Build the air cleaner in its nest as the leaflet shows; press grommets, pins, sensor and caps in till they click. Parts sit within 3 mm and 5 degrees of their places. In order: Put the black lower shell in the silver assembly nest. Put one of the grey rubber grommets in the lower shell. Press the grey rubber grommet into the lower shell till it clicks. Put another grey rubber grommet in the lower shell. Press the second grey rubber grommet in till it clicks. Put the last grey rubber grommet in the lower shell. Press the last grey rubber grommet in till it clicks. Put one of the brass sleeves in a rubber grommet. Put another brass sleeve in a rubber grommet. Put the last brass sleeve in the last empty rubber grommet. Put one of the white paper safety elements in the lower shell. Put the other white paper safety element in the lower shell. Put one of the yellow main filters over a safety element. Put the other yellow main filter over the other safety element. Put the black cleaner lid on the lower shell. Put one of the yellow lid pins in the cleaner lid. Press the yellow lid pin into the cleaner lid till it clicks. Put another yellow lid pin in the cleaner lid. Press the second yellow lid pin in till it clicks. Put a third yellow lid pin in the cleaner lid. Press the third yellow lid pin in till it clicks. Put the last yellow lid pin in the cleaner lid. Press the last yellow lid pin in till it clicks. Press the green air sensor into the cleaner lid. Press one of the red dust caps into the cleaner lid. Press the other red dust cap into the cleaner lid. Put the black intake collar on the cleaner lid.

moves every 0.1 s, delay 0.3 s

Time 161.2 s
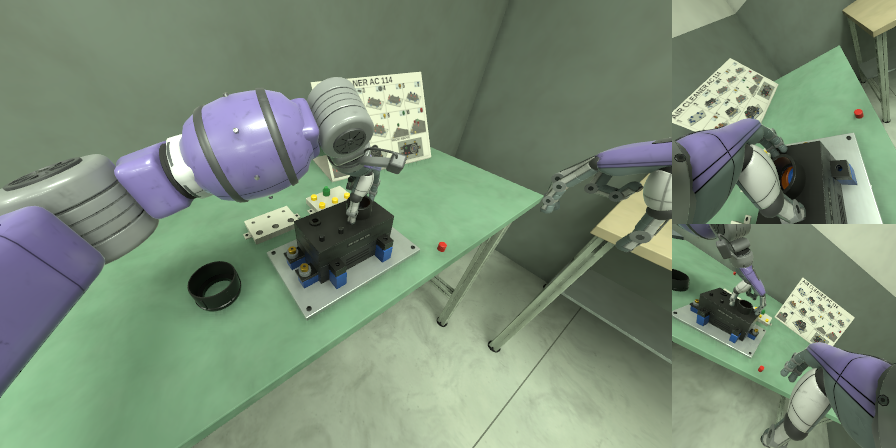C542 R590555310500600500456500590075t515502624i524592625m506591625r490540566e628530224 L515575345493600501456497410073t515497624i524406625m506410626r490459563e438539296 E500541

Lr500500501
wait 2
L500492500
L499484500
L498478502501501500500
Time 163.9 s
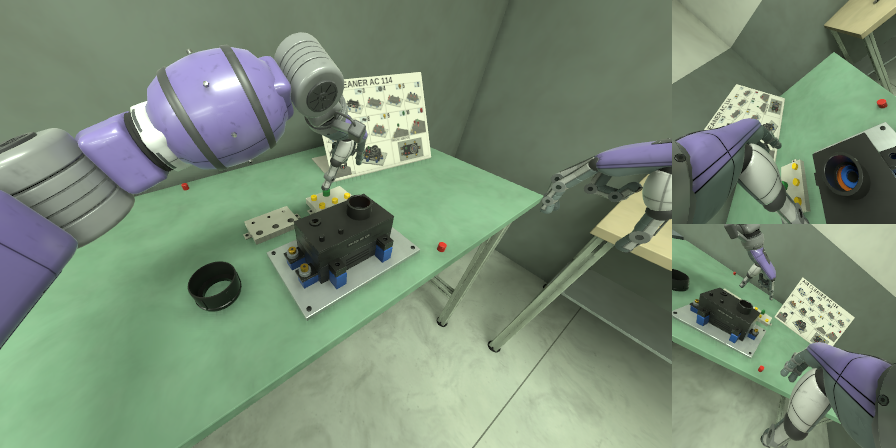C542 R590555310500600500456500590075t515502624i524592625m506591625r490540566e628530224 L506562359487598517439505421071t515511623i516394624m506457577r490460566e434533295 E500541

L500489500502503501500t500488501i500508501
L499480501504506503500t500486500i500511502
L497476504507509504500t500488495i500512500
L494479508509512505500t500488489i500513492
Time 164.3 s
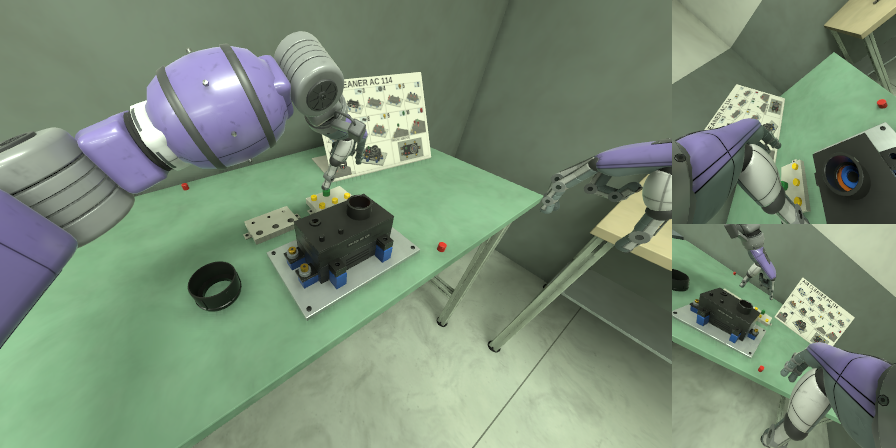C542 R590555310500600500456500590075t515502624i524592625m506591625r490540566e628530224 L506561359487597518438506422063t515505624i516398625m506456575r490460566e434532295 E500541

L490488515510513505500t500488484i499512488
L486501520509513505500t500490487i500511484
L483515524509514506500t501489492i501510489
L482523527510514506500t501490497i501510494e488512496
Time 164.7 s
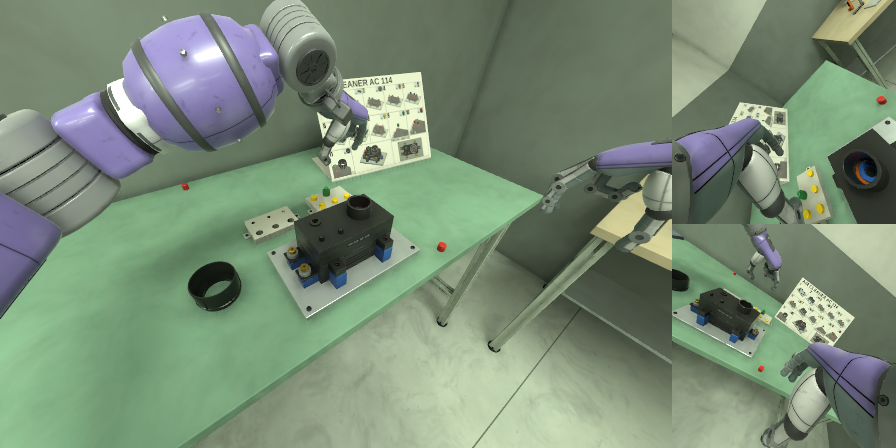C542 R590555310500600500456500590075t515502624i524592625m506591625r490540566e628530224 L504552363484593532425510434036t516488614i515416618m506456575r490460566e432529295 E500541

L482527527510513506500t501495499i501508498
L482528526510513505500
L482533527510514505500i500503500
L482536527510514506500
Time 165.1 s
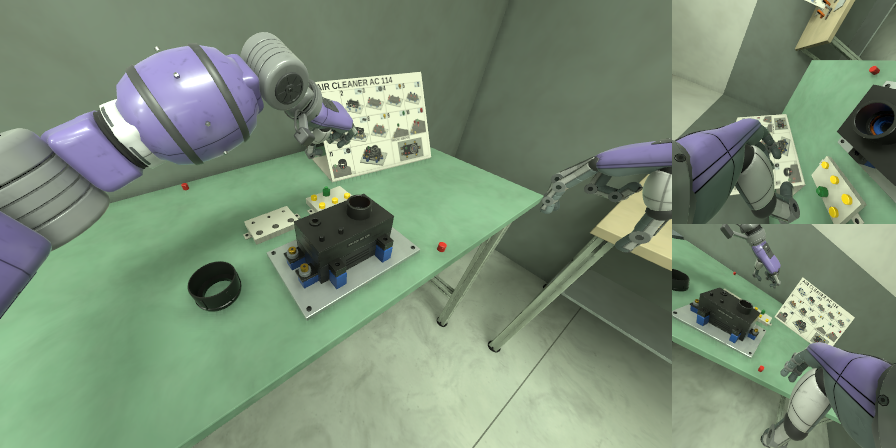C542 R590555310500600500456500590075t515502624i524592625m506591625r490540566e628530224 L497560374484586548413511452019t517476606i517429607m506456575r490460566e428534293 E500541

L484541523510514506500t500499500i500500501
L488542518510513506500t500498499i501503499m500500499r500500499
L491543512510513506500t500499500i500501500r500500499
L494543507510512505500t500499500r500501500
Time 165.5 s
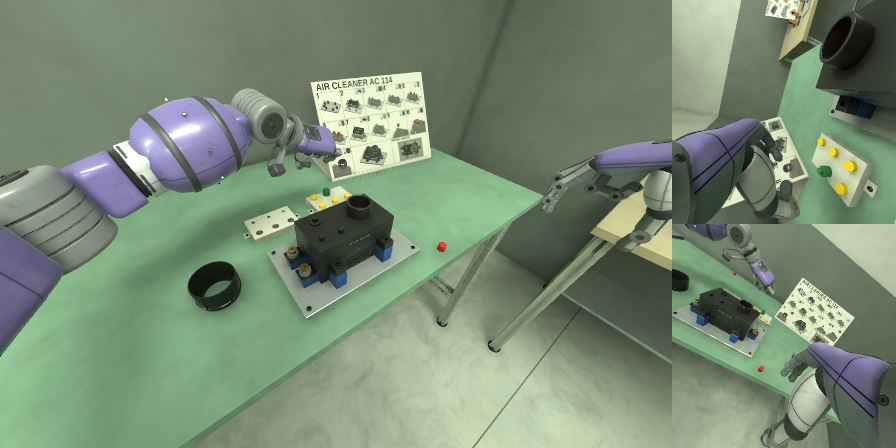C542 R590555310500600500456500590075t515502624i524592625m506591625r490540566e628530224 L489575386489577563404508473018t517477606i517431608m506456575r490460566e427544292 E500541

L496535503507509504500i499499501r500500501
L498525501505506503500i500499500m500500501
L500513500
hold
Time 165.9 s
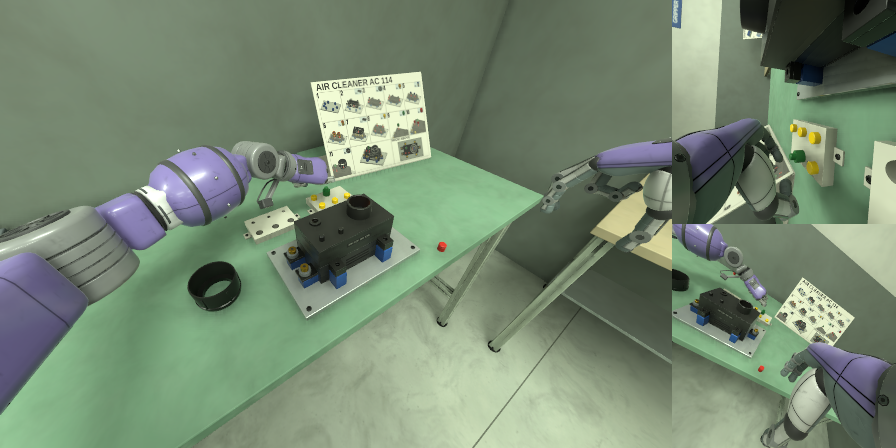C542 R590555310500600500456500590075t515502624i524592625m506591625r490540566e628530224 L487593390495568573401504490015t517475606i517432608m506456574r490460566e429554290 E500541

hold
hold
hold
L500500500500501500500
hold
